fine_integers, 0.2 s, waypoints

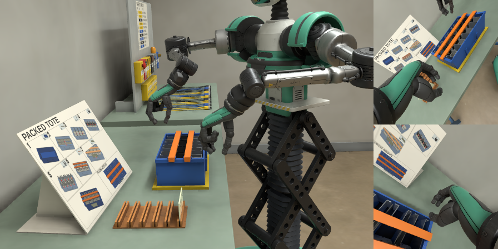R 480 -97 163, 0 0 -100, 85 -53 0, 24, tips 15 27 124, 23 66 125, 6 66 125, -10 40 66, -21 39 60. L 476 305 161, -1 -2 -100, -55 84 -1, 24, tips 15 -28 124, 23 -66 125, 6 -66 125, -10 -40 66, -21 -39 59. Base. Camera 1016 1205 507, -43 -87 -25, -89 45 -4
48004,-9736,16327,-27498,-15160,-60,2375,1505,2716,12396,2335,6596,12539,646,6586,12492,-962,4041,6629,-2146,3917,5991,47648,30479,16075,8922,-29954,309,2352,1518,-2761,12419,2350,-6618,12547,605,-6608,12510,-954,-4032,6596,-2097,-3856,5919,0,0,0

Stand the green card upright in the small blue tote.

47989,-15139,16732,-27645,-14926,90,2429,1519,2677,12398,2341,6620,12543,646,6516,12466,-964,4045,6641,-2112,3915,5951,53605,31569,15743,12066,-28966,86,2350,1527,-2739,12422,2348,-6624,12545,603,-6613,12507,-962,-4053,6531,-2108,-3873,5896,6,-7,-4
